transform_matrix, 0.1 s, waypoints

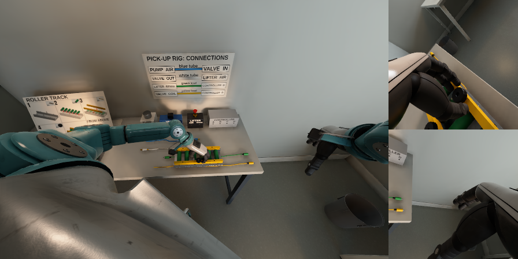R 459 -114 347, 0 0 -100, 100 0 0, 96, tips 15 -12 123, 21 106 124, 4 106 125. L 396 227 74, 0 2 -100, -44 90 2, 34, tips 15 -22 125, 24 -71 126, 6 -71 125. Base. Head 35 47. Camera 102 46 669, 56 39 -73, 57 -82 0
right matrix: 0.000 1.000 0.000 0.459 1.000 0.000 -0.001 -0.114 -0.001 0.000 -1.000 0.347; gripper: 0.096; thumb: 0.015 -0.012 0.123; index: 0.021 0.106 0.124; middle: 0.004 0.106 0.125
left matrix: -0.899 -0.438 0.001 0.396 -0.437 0.899 0.022 0.227 -0.010 0.019 -1.000 0.074; gripper: 0.034; thumb: 0.015 -0.022 0.125; index: 0.024 -0.071 0.126; middle: 0.006 -0.071 0.125
base: 0.000 0.000 0.000
head: 0.613 0.821

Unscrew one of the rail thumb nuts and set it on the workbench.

right matrix: 0.000 1.000 -0.001 0.458 1.000 0.000 0.000 -0.115 0.000 -0.001 -1.000 0.347
left matrix: -0.977 0.213 0.002 0.397 0.213 0.977 0.007 0.225 -0.001 0.008 -1.000 0.075
head: 0.609 0.821
